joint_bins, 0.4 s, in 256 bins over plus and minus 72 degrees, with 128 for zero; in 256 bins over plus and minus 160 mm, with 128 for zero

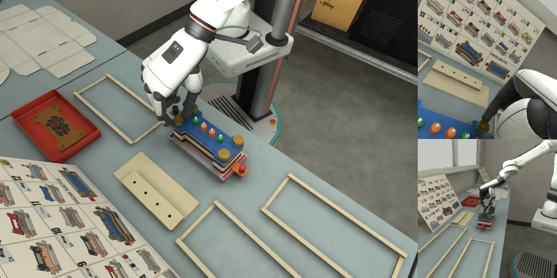R joints -51 7 111 -54 49 61, 483 391 100, 0 1 -100, 100 6 0, 7, tips 20 47 176, 22 87 178, 9 64 90, -15 61 80, -31 60 72. Torso joints 428. Base. Camera 632 753 561, -32 -48 -82, -85 53 2

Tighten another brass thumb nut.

128 128 128 128 128 128 28 124 103 135 125 153 136 128 128 128 128 128 128 128 128 128 128 128 128 128
